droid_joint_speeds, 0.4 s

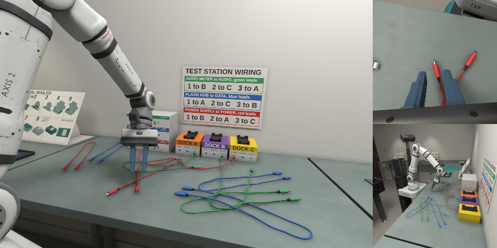R joints 3 16 118 -14 71 157, 406 -67 67, -41 -21 -89, -46 89 0, 24. Torso joints 400. Base. Camera -42 -416 324, 90 39 -20, 40 -92 4

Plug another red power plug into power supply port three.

[-0.08, 0.08, 0.21, -0.16, -0.35, -0.16, 0.79, 0.000, 0.000, 0.000, 0.000]
